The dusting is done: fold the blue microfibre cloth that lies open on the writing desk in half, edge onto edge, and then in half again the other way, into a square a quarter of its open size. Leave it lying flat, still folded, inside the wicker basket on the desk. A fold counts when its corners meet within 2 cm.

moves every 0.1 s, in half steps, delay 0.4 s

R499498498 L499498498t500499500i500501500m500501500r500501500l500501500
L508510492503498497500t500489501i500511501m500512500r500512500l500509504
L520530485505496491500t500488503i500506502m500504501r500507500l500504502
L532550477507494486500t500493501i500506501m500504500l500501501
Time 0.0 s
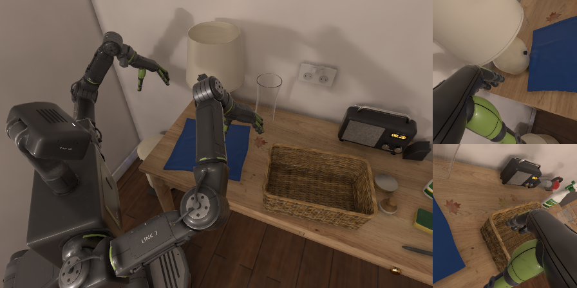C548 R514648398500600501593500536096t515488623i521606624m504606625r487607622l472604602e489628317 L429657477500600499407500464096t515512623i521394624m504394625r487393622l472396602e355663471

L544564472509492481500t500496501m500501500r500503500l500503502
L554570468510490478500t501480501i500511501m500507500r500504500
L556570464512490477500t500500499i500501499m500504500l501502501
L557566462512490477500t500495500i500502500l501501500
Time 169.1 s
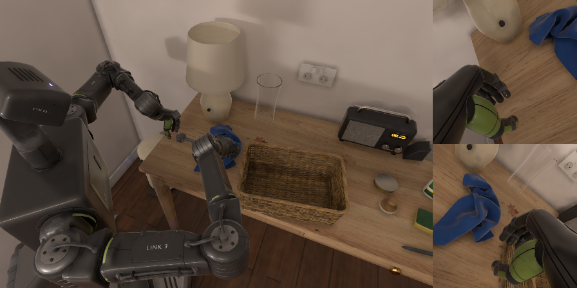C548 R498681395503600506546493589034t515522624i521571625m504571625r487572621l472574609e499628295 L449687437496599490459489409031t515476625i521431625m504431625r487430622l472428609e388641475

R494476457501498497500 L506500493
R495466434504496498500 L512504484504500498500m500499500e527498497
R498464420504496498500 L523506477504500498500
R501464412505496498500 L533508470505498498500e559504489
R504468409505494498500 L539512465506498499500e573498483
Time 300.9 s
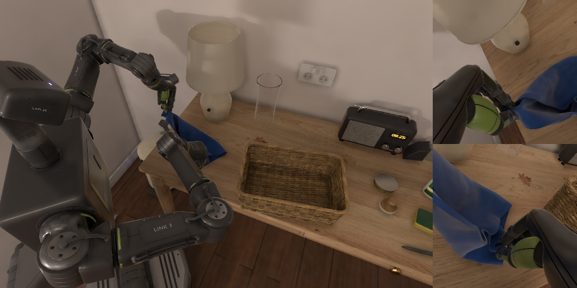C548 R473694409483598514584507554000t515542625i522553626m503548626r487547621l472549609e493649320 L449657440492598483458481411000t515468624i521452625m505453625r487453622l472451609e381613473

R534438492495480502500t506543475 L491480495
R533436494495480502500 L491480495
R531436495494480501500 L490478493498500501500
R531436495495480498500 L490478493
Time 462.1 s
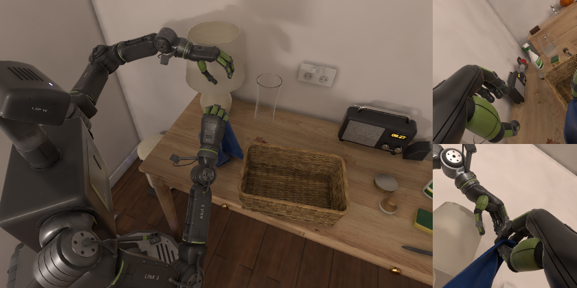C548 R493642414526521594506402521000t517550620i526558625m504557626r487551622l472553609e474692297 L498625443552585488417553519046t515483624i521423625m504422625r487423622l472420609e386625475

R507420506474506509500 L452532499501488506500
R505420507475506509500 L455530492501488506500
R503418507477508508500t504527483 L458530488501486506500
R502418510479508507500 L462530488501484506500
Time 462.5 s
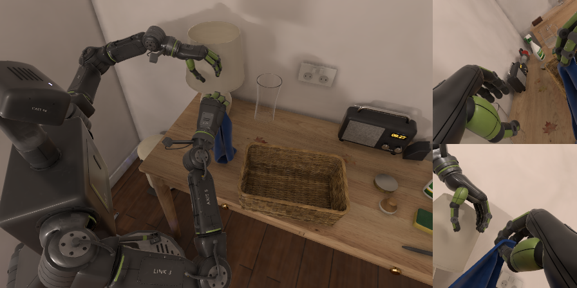C548 R495627415529544585514410542000t517550620i526558625m503557626r487551622l472553609e492666297 L486631448547588493413548513046t515483624i521423625m504422625r487423622l472420609e375628475

R501424508482508508500e505394526 L465528489500486504500e483504496
R500434509484506507500e499442513 L471524489500488504500e476504495
R501448506489504505500e494432520 L477518488502490504500
R500466504490504502500e494446511 L485510491501494502500
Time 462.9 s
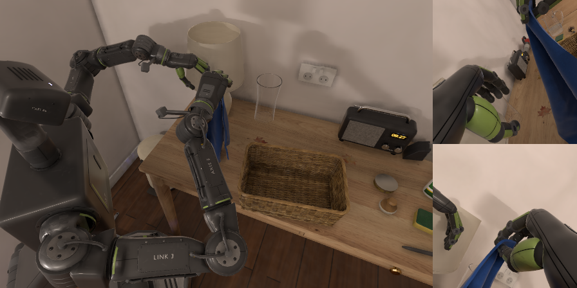C548 R496613416530558576522419554000t517550620i526558625m503557626r487551622l472553609e499640302 L478637447545589498411545504046t515483624i521423625m504422625r487423622l472420609e366630474

R501476497e495466504 L490502493501498502500
Re498490505
hold
L501498497500500500500
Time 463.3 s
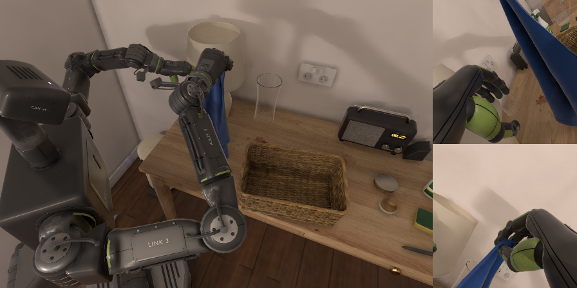C548 R496601418530567568527426561000t517550620i526558625m503557626r487551622l472553609e498625306 L473642445543590501410543497046t515483624i521423625m504422625r487423622l472420609e363631473

hold
L498498496
hold
hold
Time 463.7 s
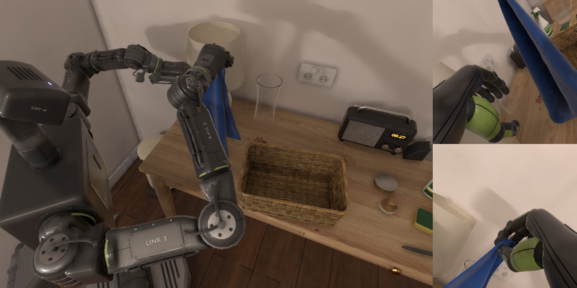C548 R497601418530567568527426561000t517550620i526558625m503557626r487551622l472553609e498624306 L473642445542591501409542497046t515483624i521423625m504422625r487423622l472420609e363631473

hold
hold
hold
hold
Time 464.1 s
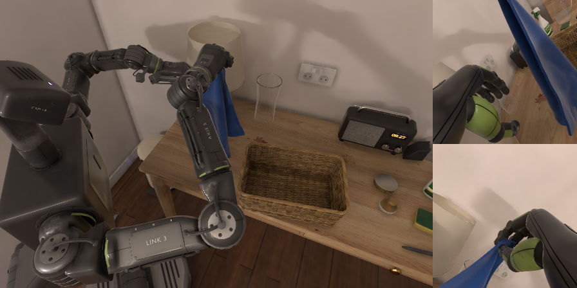C548 R497601418530567568527426561000t517550620i526558625m503557626r487551622l472553609e498624306 L473642445542591501410542497046t515483624i521423625m504422625r487423622l472420609e363631473

hold
hold
hold
hold
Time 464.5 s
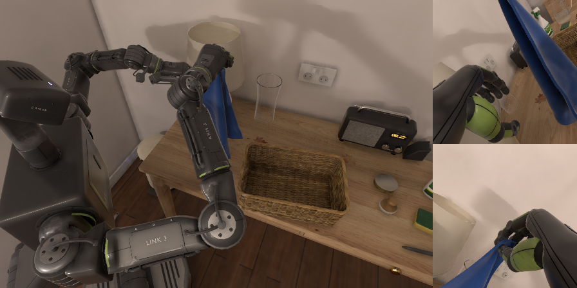C548 R497601418530567568527426561000t517550620i526558625m503557626r487551622l472553609e498624306 L473642445542591501409542497046t515483624i521423625m504422625r487423622l472420609e363631473

hold
hold
hold
hold
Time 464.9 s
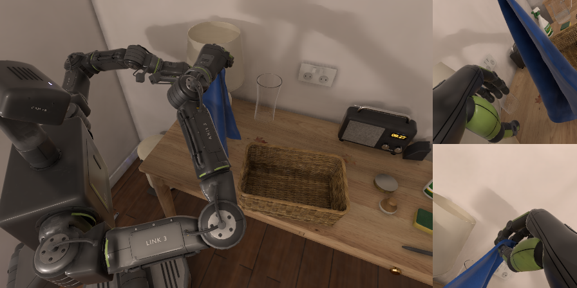C548 R497601418530567568527426561000t517550620i526558625m503557626r487551622l472553609e498624306 L473642445542591501409542497046t515483624i521423625m504422625r487423622l472420609e363631473

hold
hold
hold
hold
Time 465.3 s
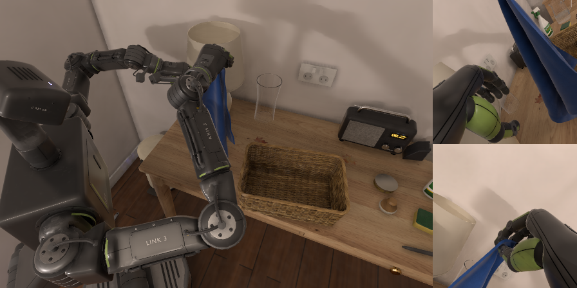C548 R497601418530567568527426561000t517550620i526558625m503557626r487551622l472553609e498624306 L473642445542591501409542497046t515483624i521423625m504422625r487423622l472420609e363631473

hold
hold
hold
hold
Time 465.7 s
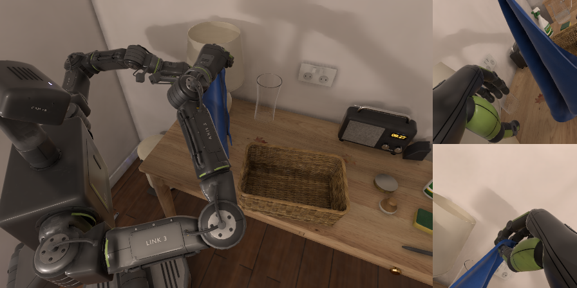C548 R497601418530567568527426561000t517550620i526558625m503557626r487551622l472553609e498624306 L473642445542591501409542497046t515483624i521423625m504422625r487423622l472420609e363631473

hold
hold
hold
hold
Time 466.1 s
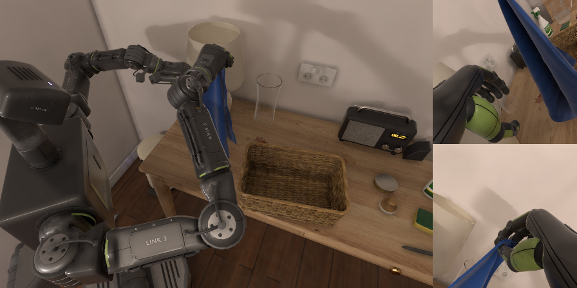C548 R497601418530567568527426561000t517550620i526558625m503557626r487551622l472553609e498624306 L473642445542591501409542497046t515483624i521423625m504422625r487423622l472420609e363631473

hold
hold
hold
hold
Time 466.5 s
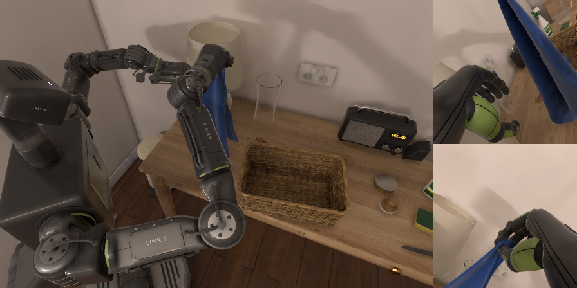C548 R497601418530567568527426561000t517550620i526558625m503557626r487551622l472553609e498624306 L473642445542591501409542497046t515483624i521423625m504422625r487423622l472420609e363631473

hold
hold
hold
hold
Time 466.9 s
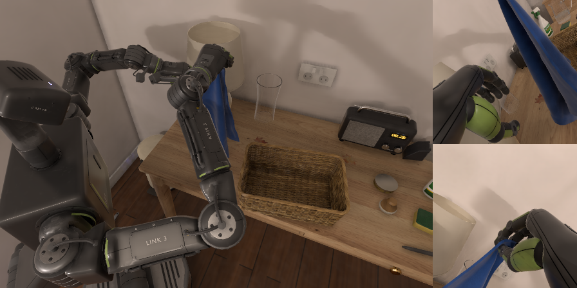C548 R497601418530567568527426561000t517550620i526558625m503557626r487551622l472553609e498624306 L473642445542591501409542497046t515483624i521423625m504422625r487423622l472420609e363631473

hold
hold
hold
hold
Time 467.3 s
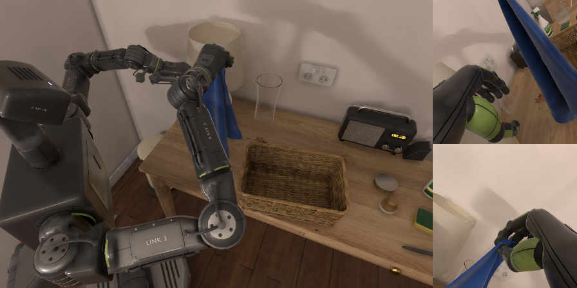C548 R497601418530567568527426561000t517550620i526558625m503557626r487551622l472553609e498624306 L473642445542591501409542497046t515483624i521423625m504422625r487423622l472420609e363631473

hold
hold
hold
hold
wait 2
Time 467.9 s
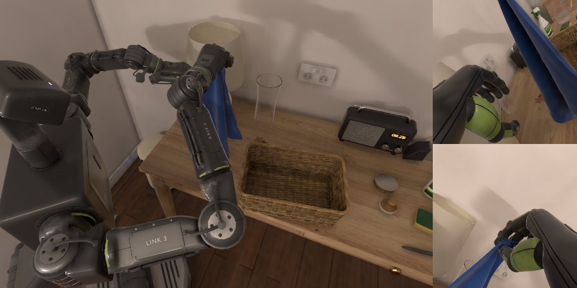C548 R497601418530567568527426561000t517550620i526558625m503557626r487551622l472553609e498624306 L473642445542591501409542497046t515483624i521423625m504422625r487423622l472420609e363631473

hold
hold
hold
hold
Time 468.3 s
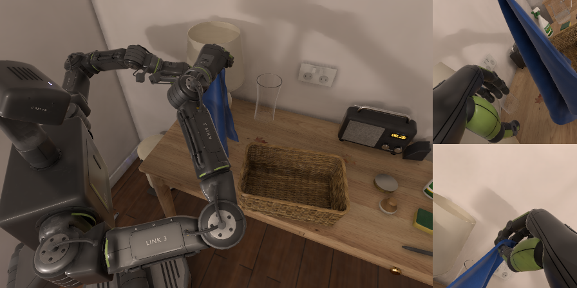C548 R497601418530567568527426561000t517550620i526558625m503557626r487551622l472553609e498624306 L473642445542591501409542497046t515483624i521423625m504422625r487423622l472420609e363631473

hold
hold
hold
hold
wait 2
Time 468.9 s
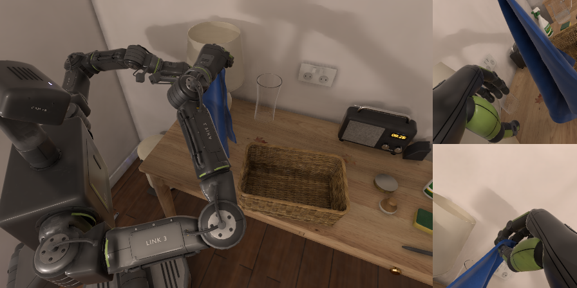C548 R497601418530567568527426561000t517550620i526558625m503557626r487551622l472553609e498624306 L473642445542591501409542497046t515483624i521423625m504422625r487423622l472420609e363631473

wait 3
R498494496 L499494498
R498484496e499486503 L499484498e497484499
R497470499e499472503 L498470496e497468499
R498456496e499458503 L498456496e497458499
R498448496e499452503 L498448496e502456499
R498444496e499450503 L499444498e503456501
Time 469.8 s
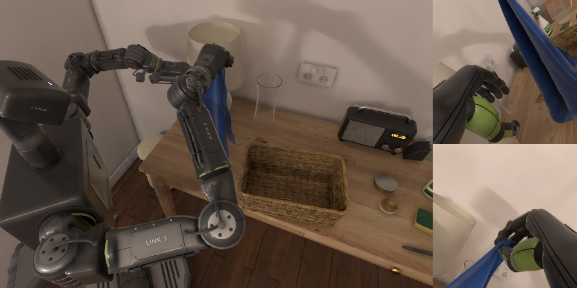C548 R497600418530567568527426561000t517550620i526558625m503557626r487551622l472553609e498623306 L473641445542591501409542497046t515483624i521423625m504422625r487423622l472420609e363630473

R497448497e499452503 L499448498e502456499
R498454496e499456503 L498456496e500456500
R498458496e501460502 L498458496e498458501
R498454496e499456503 L498454496e500456500
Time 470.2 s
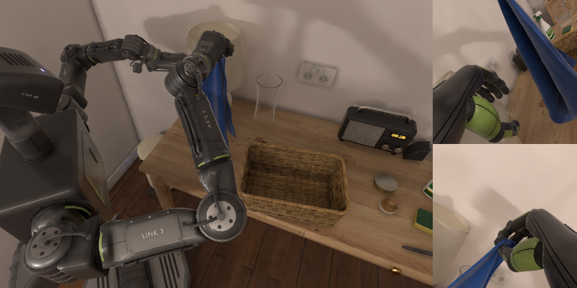C548 R497590418530567568527426561000t517550620i526558625m503557626r487551622l472553609e497613307 L473630445543590501410543497046t515483624i521423625m504422625r487423622l472420609e363621473

R498454496e499456503 L498454496e500456500
R498456496e499458503 L498456496e500458500
R498460496e501462502 L498460496e498462501
R498466496e500464500 L499466498e496460500
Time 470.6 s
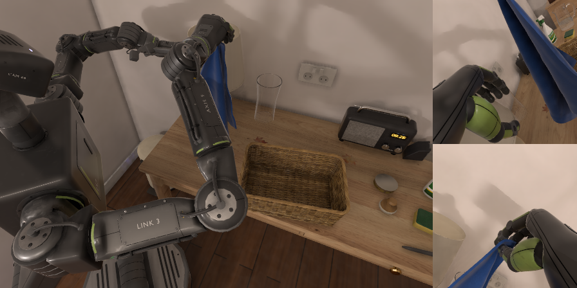C548 R497580418530567568527426561000t517550620i526558625m503557626r487551622l472553609e497603307 L473621445542591501409542497046t515483624i521423625m504422625r487423622l472420609e363611473

R498478496e502476499 L499478498e496470500
hold
hold
hold
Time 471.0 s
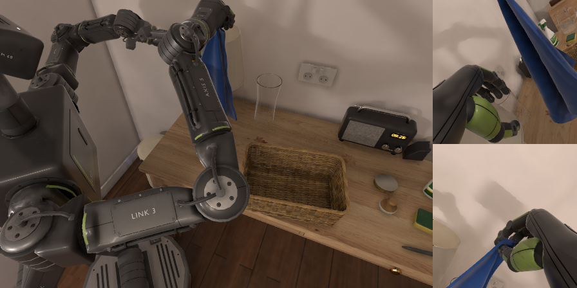C548 R497572418530567568527426561000t517550620i526558625m503557626r487551622l472553609e497595306 L473613445542591501409542497046t515483624i521423625m504422625r487423622l472420609e363602473

hold
hold
hold
R503496497500502500500 L502498495498496501500t500503500i500497500m500498500r500497500l500497500
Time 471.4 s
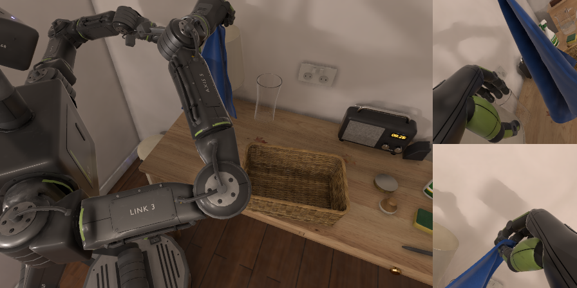C548 R497571418530567568527426561000t517550620i526558625m503557626r487551622l472553609e498594306 L473612445542591501409542497046t515483624i521423625m504422625r487423622l472420609e362601473

R505494496500506500500 L506498493496492500500t500515500i500485500m500486500r500485500l500486498
R510494493500510500500 L511498491492488501500t500517500i500483500m500483500r500483500l500485498
R515492494500512500500 L516500486490484502500l500489498
R521490493500516500500 L522500486486480502500
R524490494500520500500 L526500484483476501500
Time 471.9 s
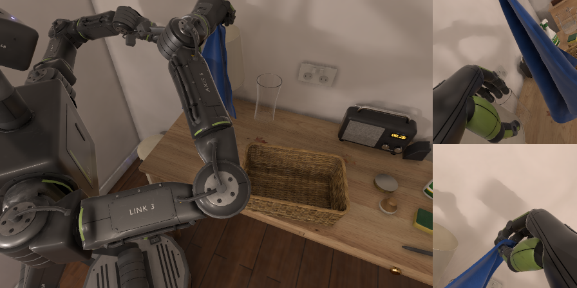C548 R498571418532567567529426560000t517550620i526558625m503557626r487551622l472553609e497593307 L474612445542591501410542493062t515492625i521414626m504415625r487414622l472411609e363600473

R526490495500522500500 L526502484481472502500
R528490494500524500500 L525502482482472504500
R527488492500524500500 L526500484480472504500
R527488492500524500500 L524500485479470503500
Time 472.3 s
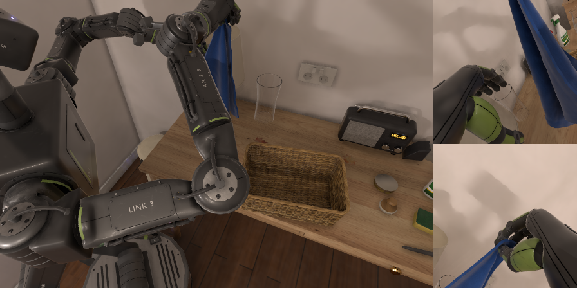C548 R502569417539567563535426557000t516550620i526558625m503557626r487551622l472553609e497592308 L478613442541591497411539476080t515501624i521406625m504405625r487405622l472405607e371599475

R525488493500522500500 L523500488481470502500e549482496
R525490493500522500500 L521500488481472502500e546486495
R525490493502522499500 L519498489480474500500e540492496
R526490495499522498500 L517500490479476496500
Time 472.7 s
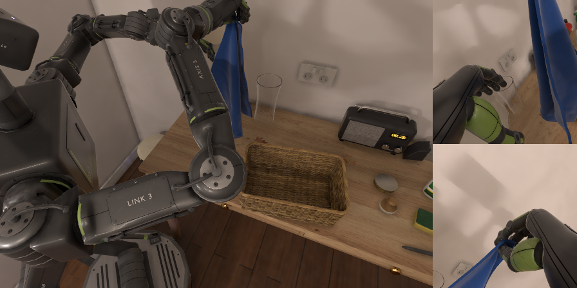C548 R509568416549567555545426550000t516550620i526557625m503557626r487551622l472553609e496589312 L484614439540591492418532452081t515501624i521406625m504405625r487405622l472405607e383597475

R524490496499522498500 L515498494479480487500
R524488494500522500500 L513500494480484478500
R524488494500520500500 L510500493481484476500
R525490493500520500500e489482516 L512500493481484476500
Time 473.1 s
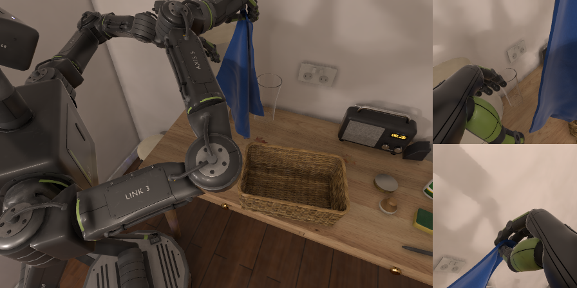C548 R516566415558567546552426542000t516550620i526557625m503557626r487551622l472553609e494586316 L489614437543589486430523433081t515501624i521406625m504405625r487405622l472405607e391595474

R525492493500520500500 L512500493479486477500
R525490493502520499500 L512500493479486477500
R524490494502520499500 L511500495479484477500
R524490494500520500500 L511502495481486476500
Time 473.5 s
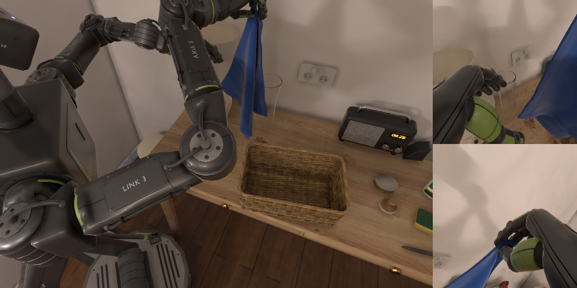C548 R522564414564567537558426534000t516550620i526557625m503557626r487551622l472553609e492582320 L492614437559578479443523421081t515501624i521406625m504405625r487405622l472405607e391598475

R522490495500518500500 L508502494481486478500
R518492496499516498500 L507500495483488481500
R515494495499514498500r500499500e486486517 L505500496486490482500
R513494494500512500500e486482513 L503500497487490486500
